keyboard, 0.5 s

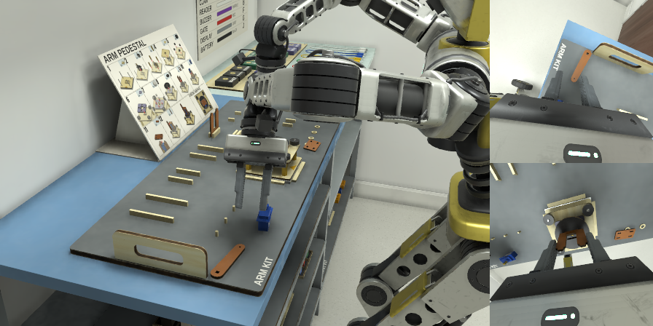R 61 446 1144, 0 100 0, 32 0 95, 55. L 16 480 811, -10 82 -56, -99 0 17, 33. Base. Camera 588, 0 44 90, 100 -1 0

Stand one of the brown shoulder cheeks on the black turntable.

R> f3 x13
